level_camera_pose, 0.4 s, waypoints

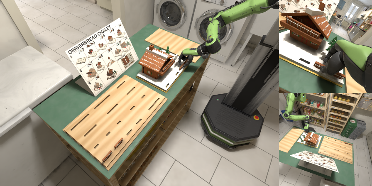R 274 782 861, -22 97 -4, -80 -16 58, 7, tips 15 31 124, 16 63 125, 7 44 74, -10 40 66. Base. Camera 836, -1 78 62, 100 1 0
R568696465478597496420484558007t500500500i500500500m500500500r500500500 B500500500

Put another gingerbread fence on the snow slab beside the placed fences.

R568671465478597496420484558007i500499500
